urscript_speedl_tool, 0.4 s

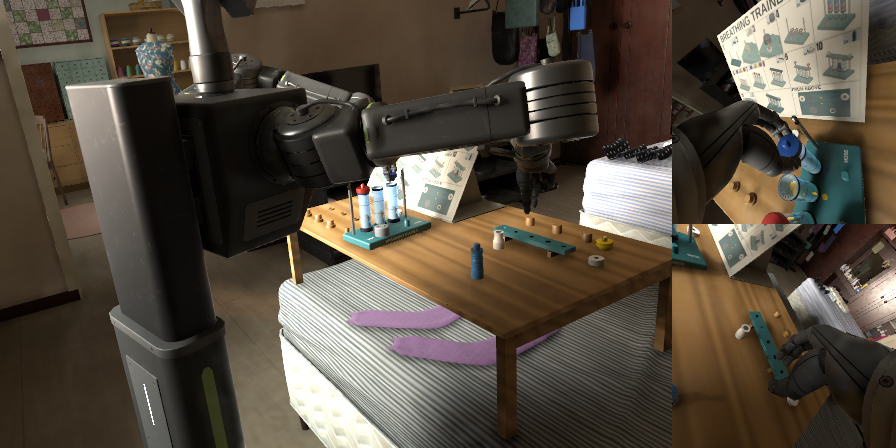R 343 345 1048, 0 100 0, 45 0 89, 28, tips 12 19 105, 20 60 105, 5 60 106, -8 34 55, -18 33 50. L 101 334 1367, 17 98 -5, -27 0 -96, 26, tips 13 -18 104, 20 -57 105, 6 -57 105, -8 -36 47, -18 -35 43. Base. Camera 698, -3 31 95, 99 10 0

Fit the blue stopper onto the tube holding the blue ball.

speedl(in_tool([0.000, 0.000, 0.000, 0.00, 0.00, 0.00]), a=5) # right
rq_move(167) # right
set_thumb([0.000, 0.000, 0.000]) # right
set_index([0.000, 0.000, 0.000]) # right
set_middle([0.000, 0.000, 0.000]) # right
set_ring([0.000, 0.000, 0.000]) # right
set_little([0.000, 0.000, 0.000]) # right
speedl(in_tool([-0.005, 0.000, 0.018, 0.00, 0.00, 0.00]), a=5) # left
rq_move(217) # left
set_thumb([0.000, 0.000, 0.000]) # left
set_index([0.000, 0.000, 0.000]) # left
set_middle([0.000, 0.000, 0.000]) # left
set_ring([0.000, 0.000, 0.000]) # left
set_little([0.000, 0.000, 0.000]) # left
set_base([0.000, 0.000, 0.000])
